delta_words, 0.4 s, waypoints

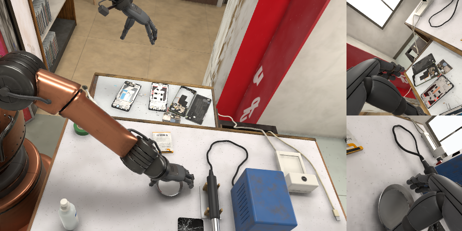R 106 748 389, 0 100 0, 98 0 19, 81, tips 13 -18 100, 18 96 100, 3 96 102, -10 97 98. L -35 532 780, 0 100 0, -100 0 1, 81, tips 13 10 103, 18 -89 104, 3 -89 105, -11 -90 102. Camera 836, 11 75 65, 99 -15 0

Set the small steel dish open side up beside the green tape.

R right 1 down 8t500500500i500500500m500500499r500500500 L right 0
